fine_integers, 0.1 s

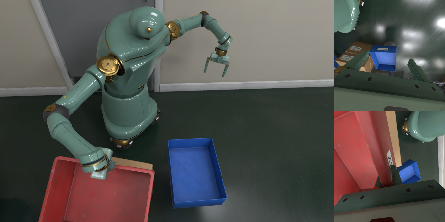R 496 -529 748, -17 27 -95, -49 81 32, 14. L 500 332 720, 10 -34 -93, 88 46 -8, 110. Camera 886 -695 1582, -37 52 -77, 77 63 6
49617,-52879,74760,8154,-29009,-4669,1445,49971,33186,71996,14636,24469,-3607,10985

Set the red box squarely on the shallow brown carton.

48227,-55857,74489,7904,-29179,-4087,1,49904,33257,72009,14636,24462,-3604,10985
